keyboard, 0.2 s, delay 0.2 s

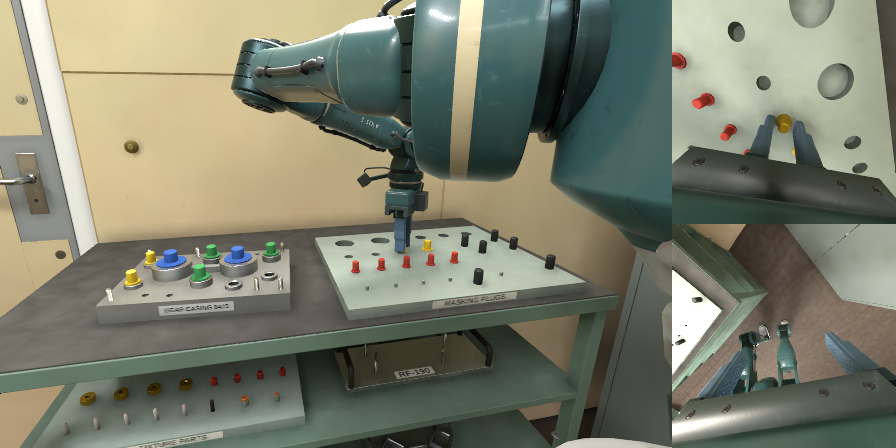R 583 44 437, 0 100 0, 94 0 -35, 110. L 138 255 702, 0 100 0, 45 0 89, 27. Base. Camera 292, 0 29 96, 100 1 0

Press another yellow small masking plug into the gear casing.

L> x27
